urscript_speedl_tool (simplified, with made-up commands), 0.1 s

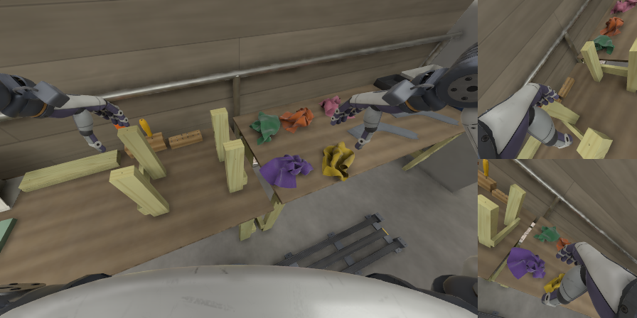R 289 292 321, 0 100 0, -26 0 96, 80, tips 16 -1 125, 21 94 125, 4 95 125, -13 95 122, -28 95 107. L -333 292 312, 3 100 1, -16 1 -99, 80, tips 15 1 124, 21 -94 126, 4 -94 125, -12 -95 122, -27 -96 107. Base. Head 0 52. Camera 686, 0 79 62, 100 0 0

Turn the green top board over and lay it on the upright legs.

right: speedl(in_tool([0.000, 0.000, 0.000, 0.00, 0.00, 0.00]), a=5)
right: rq_move(41)
right: set_thumb([0.000, 0.000, 0.000])
right: set_index([0.000, 0.000, 0.000])
right: set_middle([0.000, 0.000, 0.000])
right: set_ring([0.000, 0.000, 0.000])
right: set_little([0.000, 0.000, 0.000])
left: speedl(in_tool([-0.014, 0.015, 0.017, 0.01, 0.09, -0.06]), a=5)
left: rq_move(42)
left: set_thumb([0.000, 0.000, 0.000])
left: set_index([0.000, 0.000, 0.000])
left: set_middle([0.000, 0.000, 0.000])
left: set_ring([0.000, 0.000, 0.000])
left: set_little([0.000, 0.000, 0.000])
set_base([0.000, 0.000, 0.00])
set_head([0.00, 0.00])
